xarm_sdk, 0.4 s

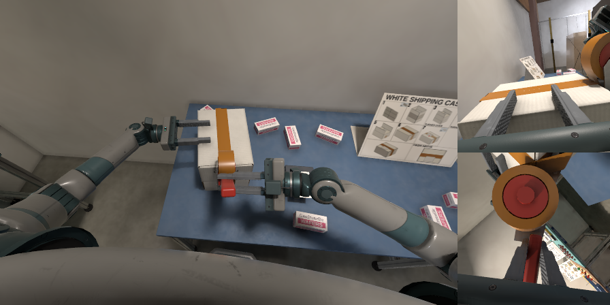R 345 58 1102, 1 97 -25, -77 -15 -61, 22. L 584 157 1011, 21 -98 -2, -98 -21 0, 70. Base. Head 8 58. Camera 120 9 1626, 53 7 -85, 14 -99 0
right.set_servo_cartesian([345.5, 57.5, 1102.2, -112.2, 48.5, -17.4])
right.set_gripper_position(147)
left.set_servo_cartesian([583.6, 157.1, 1010.8, -178.0, -88.8, -79.8])
left.set_gripper_position(467)
base.move(0.0, 0.0, 0.0)
head.move(7.9, 57.9)

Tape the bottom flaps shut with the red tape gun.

right.set_servo_cartesian([363.9, 60.1, 1109.7, -115.1, 52.4, -20.3])
right.set_gripper_position(95)
left.set_servo_cartesian([582.4, 156.7, 1004.0, -182.4, -88.6, -75.7])
